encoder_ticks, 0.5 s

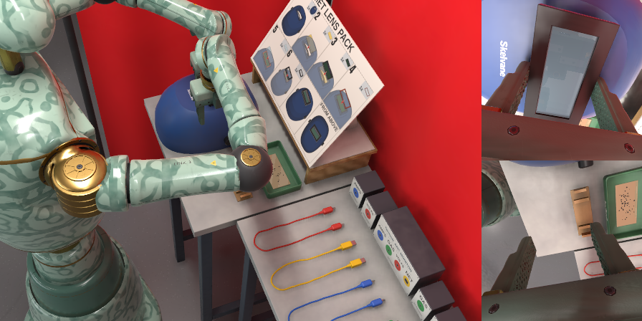R joints 91 32 -83 107 -130 118 139, 428 -115 1111, 0 0 -100, 97 -26 0, 61. L joints 92 10 -98 70 120 -98 -14, 522 33 1031, 0 0 -100, 97 -25 0, 66. Torso joints 416. Base. Camera -110 -893 2249, 36 45 -81, 81 -58 4
3088,2414,1104,3261,566,3394,3632,61,3089,2158,935,2843,3418,934,1885,66,416,0,0,2048

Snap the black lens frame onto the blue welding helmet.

3090,2414,1104,3262,566,3395,3632,61,3094,2164,935,2856,3419,934,1892,56,415,0,0,2048
